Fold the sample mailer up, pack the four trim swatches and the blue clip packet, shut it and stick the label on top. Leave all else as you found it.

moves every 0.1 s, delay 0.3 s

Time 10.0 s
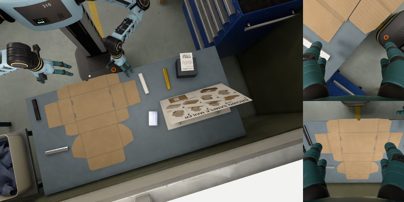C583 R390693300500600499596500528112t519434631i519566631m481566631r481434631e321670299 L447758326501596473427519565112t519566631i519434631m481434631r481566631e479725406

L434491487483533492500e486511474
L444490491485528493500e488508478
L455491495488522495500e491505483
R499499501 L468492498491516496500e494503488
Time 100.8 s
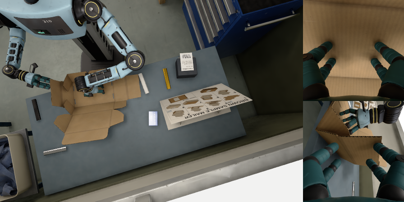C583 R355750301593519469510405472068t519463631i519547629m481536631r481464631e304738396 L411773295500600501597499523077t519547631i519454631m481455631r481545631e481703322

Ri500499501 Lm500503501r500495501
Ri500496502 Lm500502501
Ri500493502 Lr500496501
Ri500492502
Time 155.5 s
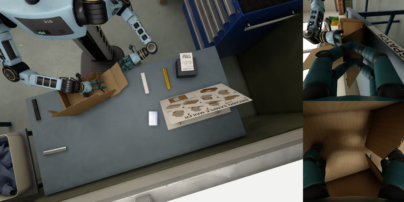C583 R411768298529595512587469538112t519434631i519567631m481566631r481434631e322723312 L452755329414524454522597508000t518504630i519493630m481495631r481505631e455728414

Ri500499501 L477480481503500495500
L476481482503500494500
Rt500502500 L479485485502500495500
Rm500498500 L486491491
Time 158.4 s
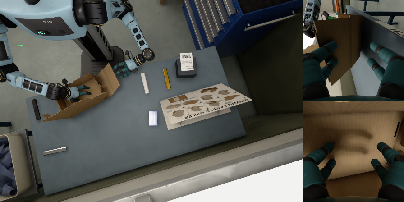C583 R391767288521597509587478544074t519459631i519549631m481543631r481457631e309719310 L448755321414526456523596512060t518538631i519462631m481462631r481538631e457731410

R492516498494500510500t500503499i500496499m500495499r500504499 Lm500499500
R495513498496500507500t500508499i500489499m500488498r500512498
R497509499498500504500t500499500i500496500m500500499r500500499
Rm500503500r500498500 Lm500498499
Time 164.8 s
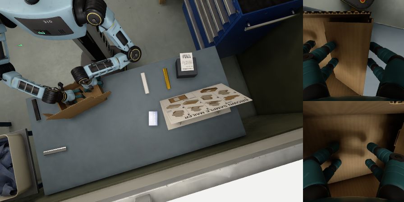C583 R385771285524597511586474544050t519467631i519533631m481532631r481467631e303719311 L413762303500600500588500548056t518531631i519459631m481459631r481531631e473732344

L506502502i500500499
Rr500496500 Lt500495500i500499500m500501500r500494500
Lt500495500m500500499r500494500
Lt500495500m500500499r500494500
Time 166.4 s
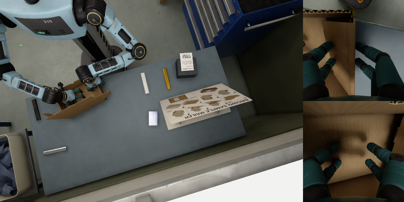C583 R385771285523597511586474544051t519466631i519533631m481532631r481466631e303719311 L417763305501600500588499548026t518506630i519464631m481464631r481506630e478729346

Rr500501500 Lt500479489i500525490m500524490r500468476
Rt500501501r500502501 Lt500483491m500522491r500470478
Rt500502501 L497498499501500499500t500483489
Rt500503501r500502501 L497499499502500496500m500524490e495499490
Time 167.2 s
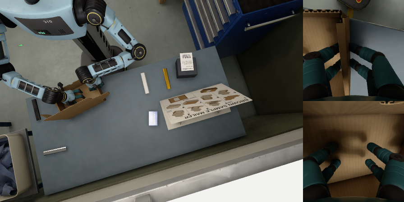C583 R385771285522597511586475544054t518463631i519533631m481532631r481465631e303719311 L418764305504600502588495548003t518497627i519477629m481477629r481497628e478728344

Rt501506501r500501500 L497504500504500492500e494493480
R502506503501500497500t501507500 L498504500e495494486
R502506503
Rt500507500
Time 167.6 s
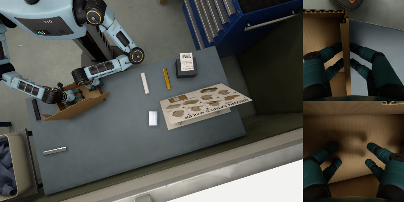C583 R384771285522597511586475545053t518464631i519533631m481532631r481467632e304719311 L417764305513599506587485547003t518497627i519477629m481478629r481497628e476726337

hold
hold
R501493502t500499500 L499503500t500484490i500525490
R501479502t500498500 Le500496496
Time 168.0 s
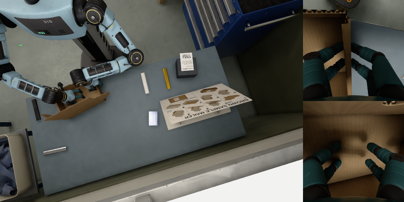C583 R385771285523597511586475545046t519471631i519533631m481532631r481466631e303719311 L417764305515599507587484547003t518497627i519477629m481478629r481497628e476725336

R500459501t500497500 L499501501501500499500
R498444500t500497500 L499500501e502492493
R492437498501500500500t500497500
R483439496500501502500
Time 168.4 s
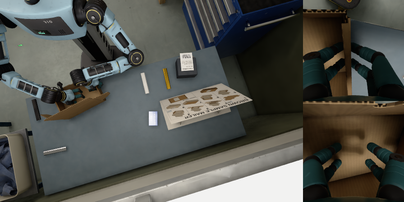C583 R385766285524596511585473544047t519470631i519533631m481532631r481467631e303718311 L417763305515599507587484547003t518497628i519477629m481478629r481497628e476724335

R467454491499502504500 L502500499
R453472487498503505500 L505500496501501499500e505491495
R443489482498503506500 L511500490500503499500e510485493
R438497481498504507500 L516501484500504499500e514478492
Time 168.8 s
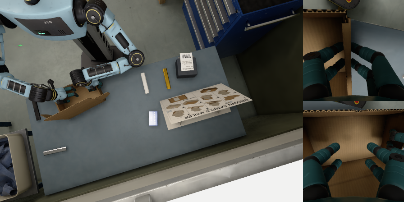C583 R380746284523597511586475544050t519467631i519533631m481532631r481467631e300711307 L417763305515599508587483547003t518497628i519477629m481477629r481497628e477723334

R436500481498504507500 L522500479500504499500t500485490i500525489m500526489r500473478e517473492
R436500483497504508500 L527500475500504499500e518470492
R437501484497504508500 L531500473500505499500e517474496
R437501483497504508500 L532500472500505500500
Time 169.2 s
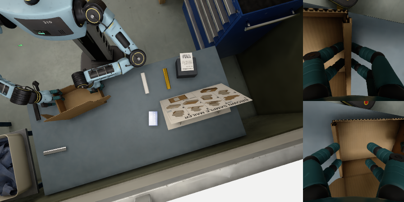C583 R361744277517598507590482540050t519467631i519533631m481532631r481467631e288707310 L422763300516598507588483544003t518497628i519477629m481476629r481496628e481717332

R437501482497504507500 L532501472500506500500
R436502483497504507500 L532501472500505499500
R438509484497504507500 L529501474500505499500
R443518485497504507500 L524500478500504499500
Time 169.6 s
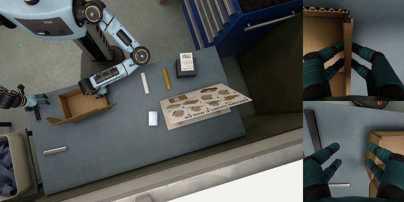C583 R340744271509600503592490537050t519467631i519533631m481532631r481467631e277703316 L432763291516599506591483538003t518497628i519477629m481476629r481496628e486709332

R458535489498503506500 L519500483r500475479
R473548493 L514500488500502499500t500488492i500519492m500521492r500480485
R487548497499501503500 L509500494t500496498i500507498m500507498r500493496
R494540500 L504500498t500501500i500499500m500499500r500501500
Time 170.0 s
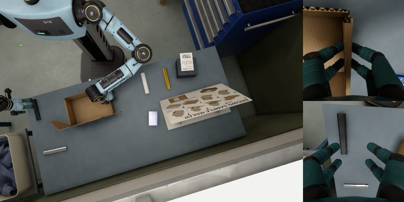C583 R321750265503600500594498533050t519467631i519533631m481532631r481467631e270701323 L441763283516599506593483533003t518497628i519477629m481476629r481496628e488707332

R499524502 L498501499t500503500i500497500m500497500r500503500
L495502499t500501500i500501500m500499500r500501500
L492502499t500502500i500498500m500498500r500502500
L491502499t500515501i500491501m500491501r500516501
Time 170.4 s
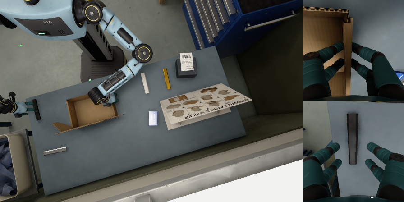C583 R317763264500600500595500532050t519467631i519533631m481532631r481467631e270705324 L443763281517598506593482532008t518499628i519475629m481474629r481498629e488706332

Lt500532501i500477501m500481501r500535500
L496500500t500530502i500481502m500484502r500533501
Lt500519501i500491501m500492501r500521501
Lt500506501i500502501m500501501
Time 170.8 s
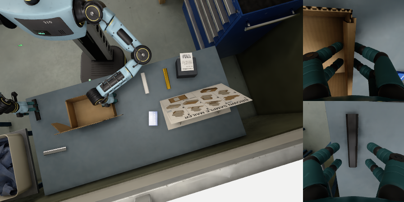C583 R317764264500600499595500532050t519467631i519533631m481532631r481467631e270705325 L440764280517598506593482532029t518513630i519468630m481466630r481510630e486708330

Li500507500m500507500
Li500509500m500509500
Li500509500m500509500
hold
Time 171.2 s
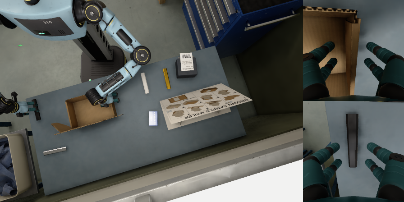C583 R317764265500600499595500532050t519467631i519533631m481532631r481467631e270705325 L440764280517598506593482532055t518531631i519460631m481460631r481531631e486708330

L501500502
L501500503
hold
hold
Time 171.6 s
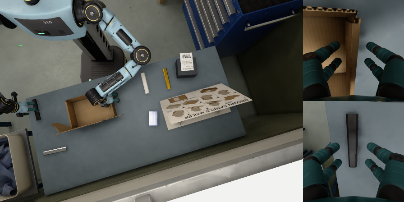C583 R317764265500600499595500532050t519467631i519533631m481532631r481467631e270705325 L440764280517598506593482532047t518531631i519468631m481468631r481531631e486708330

hold
R500504501 L500490501
R499509501 L499480502
R498517502 L499466501
R498521502 L501458502
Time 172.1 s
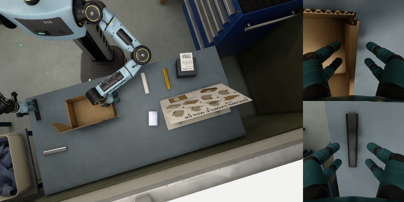C583 R317764265500600499595500532050t519467631i519533631m481532631r481467631e270705325 L440764281517598506593482532047t518531631i519468631m481468631r481531631e487707331

R498521503 L510460509500503502500
R498517503t500505499i500495500m500495500r500505499 L521468516500507503500
L532481524500511505500
Rt500505500r500505500 L538492529499513506500
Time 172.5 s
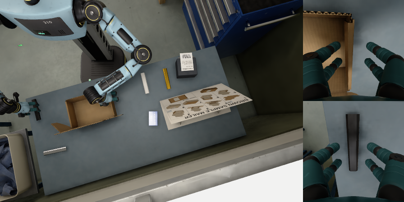C583 R317770265500600500595500532050t519467631i519533631m481532631r481467631e270707325 L440753281517598505593482532047t518531631i519468631m481468631r481531631e488704330

Rt500505500i500495500m500495500r500505500 L543499531499514507500
R500500501i500495500m500495500r500504500 L545501531499514507500
Rt500505500i500495500m500495500r500505500 L545501531500514507500
Rt500505500i500495500m500495500r500505500 L543500530500514507500
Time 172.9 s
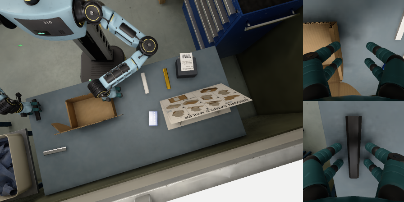C583 R316773265500600499595500532041t519472631i519528631m481528631r481472631e270708326 L450747289512599502597488521046t518531631i519468631m481469631r481531631e499696344

Ri500495500m500495500r500505500 L535499525500512506500
R500498501t500504500i500495500m500495500r500505500 L526498519500509504500
R499488500t500504500i500495500m500495500r500505500 L515499512500505502500
R498476500t500504500i500495500m500495500r500505500
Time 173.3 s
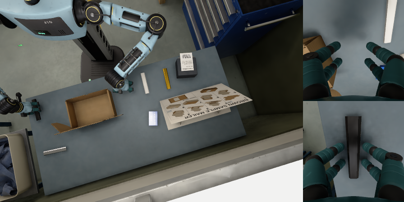C583 R316773265500600499595500532029t519478631i519523631m481523631r481477631e270708326 L464748299504600500600496505046t518531631i519468631m481469631r481531631e505681363

R498460504500501500500t500504500i500495500m500496500r500505500
R498451512500504500500t500504500i500495500m500495500r500505500
R497450526500508500500t500504500i500495500m500496500r500505500
R496456541500513500500t500504500i500495500m500496500r500505500 L500499501500500500500
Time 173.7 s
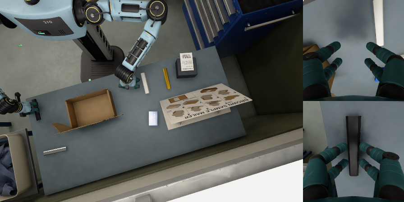C583 R316769265500600499595500532019t519482631i519517631m481517631r481482631e269706326 L469748302501600500600499499046t518531631i519468631m481469631r481531631e506677368

R494463551501516500500t500504500i500495500m500496500r500505500
R492470554501518500500t500504500i500495500m500496500r500505500 L499499501
R493478548502516499500t500504500i500495500m500496500r500505500
R495484537502513499500t500504500i500495500m500496500r500505500
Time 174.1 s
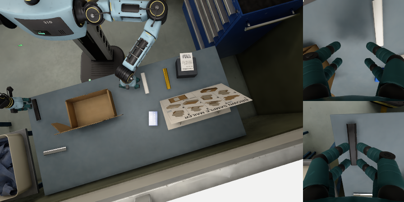C583 R315753274500600498597501523009t519487631i519512631m481513631r481488631e262700332 L469748302501600500600499499046t518531631i519468631m481469631r481531631e506677368

R498491523t500504500i500496500m500495500r500505500
R499496512501504500500t500505500i500497500
Rt500502499i500496498m500497498r500504498
Rt500506498i500490496m500491496r500510496
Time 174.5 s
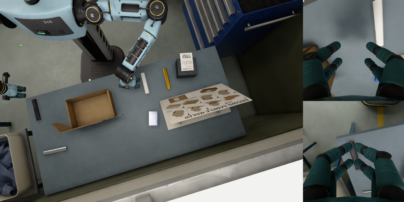C583 R313746288500600498600500506000t519492631i519507631m481508631r481493631e256693340 L469748302501600500600499499046t518531631i519468631m481469631r481531631e506677368

Rt500510495i500484492m500485492r500516492
Rt500511495i500482491m500483492r500517491
hold
B501500501
B505500510
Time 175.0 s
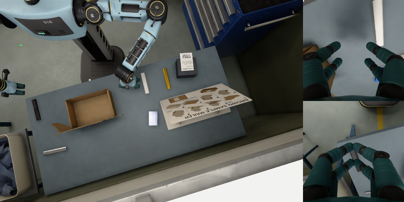C583 R313745290500600499600500503000t519494631i519505631m481507631r481496631e256693341 L469748302501600500600499499046t518531631i519468631m481469631r481531631e506677368

B513500527
B522501545
B528502558
B530502563
B529501560
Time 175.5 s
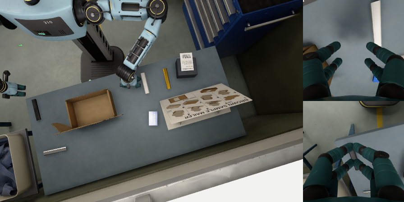C583 R318745284500600499600500508000t519494631i519505631m481506631r481496631e260693328 L473747304501600500600499504046t518531631i519468631m481469631r481531631e507677372

B524501550
B516501533
B507500514
hold
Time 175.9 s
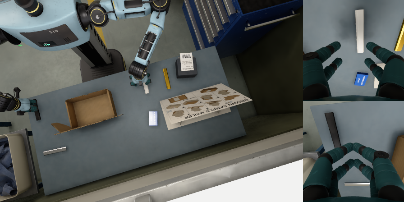C583 R338746262500600499597500525000t519494631i519505631m481506631r481496631e272693297 L488748309501600500598499521046t518531631i519468631m481469631r481531631e508677382

R498499502
hold
hold
hold
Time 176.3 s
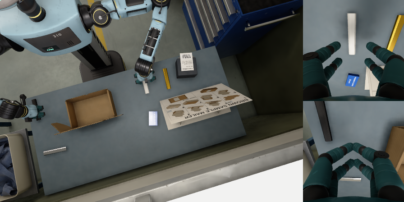C583 R343745259500600499596500529000t519494631i519505631m481506631r481496631e274693293 L490747311501600500597499525046t518531631i519468631m481469631r481531631e508677384

hold
hold
R498500502 L499500501
R492504503t500509496i500486493m500486493r500514493 L500505501
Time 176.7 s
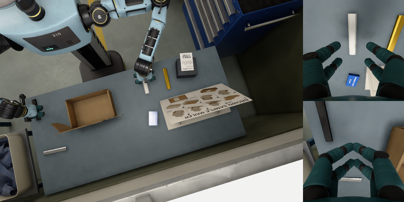C583 R343745258500600499596500529000t519494631i519505631m481506631r481496631e274693293 L491748311501600500597499525046t518531631i519468631m481469631r481531631e509677384

R484509505t500502498i500495497m500494497r500504497 L501511500
R473516508500499500500t500492500i500509500m500507500r500491500 L500519501
R464521510t500494500i500507500m500506500r500492500 L499524501
R458524511500498500500t500485500i500517500m500516500r500483500 L498528501
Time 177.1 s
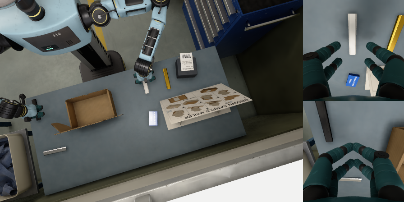C583 R342746259500600499596500529000t519494631i519505631m481507631r481496631e273692295 L490748311501600500597499525046t518531631i519468631m481469631r481531631e509677383

R456525511t500495500i500507500m500507500r500493500 L498530500
R457527511t500486500i500516500m500515500r500485500 L498530500
R461530511500499500500t500495500i500506500m500506500r500494500 L499531501
R470536509t500490500i500511500m500510500r500490500 L499531501
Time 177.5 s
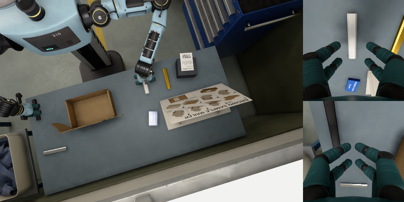C583 R330753262500600499595500531016t519483631i519515631m481516631r481484631e266683304 L490757311501600500597499525046t518531631i519468631m481469631r481531631e509681381

R481541506 L499530501
R490538504i500505500r500495500 L499525501
R496530502 L499518501
R498517502 L500510501
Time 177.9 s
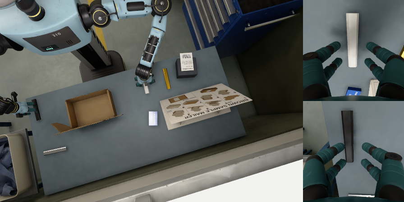C583 R318764264501600499595500532035t519474631i519525631m481525631r481475631e264678309 L490767311501600500597499525046t518531631i519468631m481469631r481531631e509685379

R499507502499500500500
R500502502 L500501501
hold
hold
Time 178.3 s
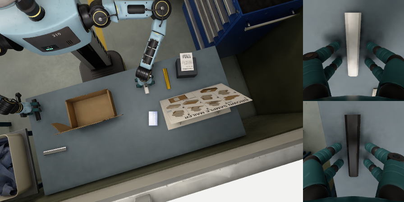C583 R316773265501600500595500532042t519471631i519529631m481529631r481471631e265681308 L490773311501600500597499525046t518531631i519468631m481469631r481531631e509687378

hold
Rt500504500i500495500m500495500r500505500 Lt500495500i500505500m500505500r500495500
hold
Rt500505500 Lt500495500i500505500m500505500
Rt500504500i500495500m500495500r500505500 Lt500495500i500506500m500506500r500495500
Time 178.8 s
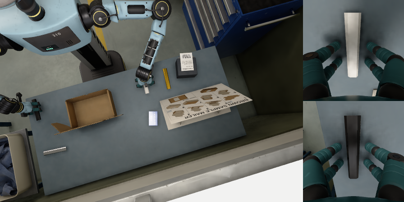C583 R317774265501600499595500532042t519471631i519529631m481529631r481471631e265681308 L490773311501600500597499525046t518531631i519469631m481469631r481531631e509687378

Rt500504500i500495500m500496500r500505500 Lt500495500i500506500m500506500r500495500
Rt500504500i500495500m500496500r500505500 Lt500495500i500506500m500506500r500495500
Rt500504500i500495500m500496500r500505500 Lt500495500i500506500m500506500r500495500
Rt500504500i500495500m500496500r500505500 Lt500495500i500506500m500506500r500495500
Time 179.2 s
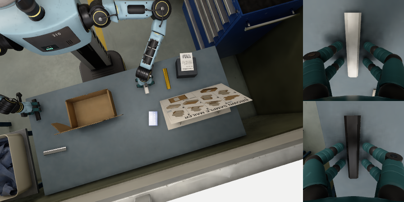C583 R317774265501600499595500532031t519477631i519523631m481523631r481477631e265681308 L490773311501600500597499525034t518525631i519474631m481475631r481526631e509687378

Rt500504500i500495500m500496500r500505500 Lt500495500i500506500m500506500r500495500
Rt500504500i500501500m500496500r500499500 Lt500495500i500506500m500506500r500495500
Rt500502499i500496498m500497499r500504498 Lt500500499i500501499m500501499r500495500
Rt500504498i500491496m500492497r500509496 Lt500496499i500506498m500506498r500496499
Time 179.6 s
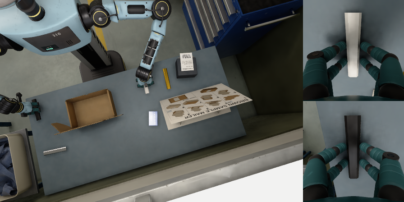C583 R317774265501600499595500532022t519481631i519518631m481519631r481481631e265681308 L490773311501600500597499525022t518519631i519481631m481481632r481520631e509687378

Ri500490497r500510497 Lt500493497i500510496m500510496r500492497
Rt500505499m500492498 Lr500493497
Rr500506499
Rm500496499 L500501501t500496499
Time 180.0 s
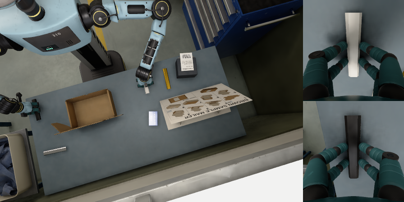C583 R317773265501600499595500532017t519483630i519516630m481516630r481484630e265681308 L490773311501600500597499525019t518517631i519482631m481482631r481518631e509687378

Ri500496499r500505499 Li500506498
Li500504499m500504499
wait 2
R500497500t500501500i500498500m500499500r500503500 L500498501t500498500i500502500m500502500r500498500
R500493500t500499500i500499500m500501500r500500499 L500493501t500500499i500501500m500501500r500501500
R500488500t500498500i500502500m500502500r500498500 L500487501t500502500i500498500m500498500r500503500
R500485501t500495500i500505500m500505500r500494500 L500484501t500505500i500495500m500495500r500505500
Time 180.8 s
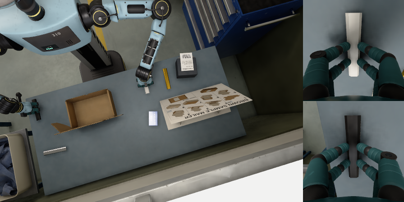C583 R317773265501600499595500532013t519485630i519513630m481513629r481486630e265681308 L490773311501600500597499525012t518515630i519487630m481487630r481515630e509687378

R499487502t500484501i500518501m500517501r500482501 L500487501t500516501i500483501m500482501r500516501
Rt500485501i500518501m500517501r500483501 Lt500516501i500482501m500482501r500515501
Rt500488500i500515501m500514501 Lm500485501r500513501
R500500500t500495500m500508501r500493500 L500499500t500506500m500491500
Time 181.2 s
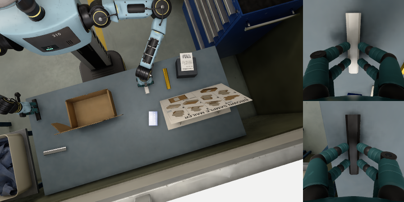C583 R317769265501600499595500532017t519482630i519515630m481516630r481483630e264678309 L490769311501600500597499525017t518518630i519485630m481485630r481518630e509685379

R500500500t500498500 Li500496500
hold
Rt500499500i500501500 Lt500502501i500497501m500497501r500503501
Lt500510502i500489502m500490502r500510502
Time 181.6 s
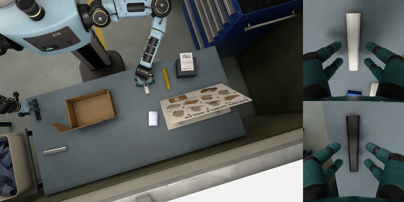C583 R317768265501600499595500532048t519468631i519531631m481531631r481468631e264678309 L490768311501600500597499525047t518532631i519469631m481469631r481532631e509685379

Lt500519502i500478502m500478502r500522502
Lt500526500i500471500m500472500r500528500
Lt500524498i500475498m500475498r500526498
Lt500516498i500484498m500484498
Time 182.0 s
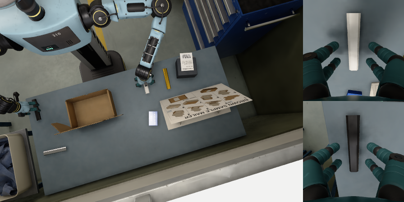C583 R317768265501600499595500532050t519467631i519532631m481532631r481467631e264678309 L490768311501600500597499525066t518541633i519459633m481459633r481540633e509685379

hold
hold
Lr500501500
Rt500498501i500502501m500502501r500498501
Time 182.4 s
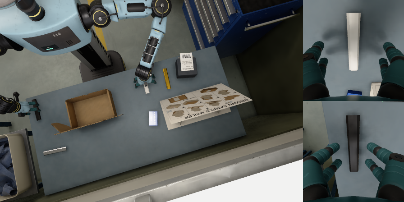C583 R317768265501600499595500532050t519467631i519532631m481532631r481467631e264678309 L490768311501600500597499525112t518565631i519435631m481435631r481565631e509685379

Rt500490502i500510502m500510502r500490502
Rt500481502i500522502m500522502r500478502
Rt500474500i500528500m500529499r500472500
Rt500476498i500526498m500526498r500475498
hold
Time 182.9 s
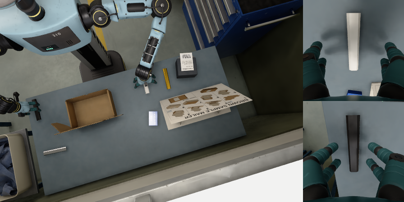C583 R317768265501600499595500532066t519458633i519540633m481540633r481459633e264678309 L490768311501600500597499525112t518566631i519434631m481434631r481566631e509685379

hold
hold
Ri500501500r500498500
Rt500512500i500488500m500488500r500512500 Lt501488500i500512500m500512500r500488500
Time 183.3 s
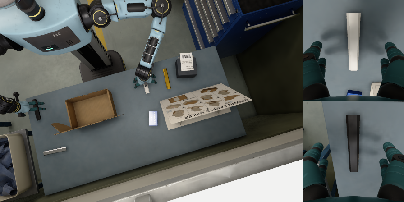C583 R317768265501600499595500532112t519435631i519565631m481566631r481436631e264678309 L490768311501600500597499525112t518566631i519434631m481434631r481566631e509685379

hold
Rt500511500i500488500 Lt500489500i500511500m500511500r500489500
Rt500511499i500489499m500490499r500510499 Lt500489499i500510499m500510499r500490499
Rt500511497i500489499m500490499r500511498 Lt500489498i500511500m500511500r500489500
Rt500512493i500489494m500489497r500512494 Lt500488494i500511496m500511497r500489497
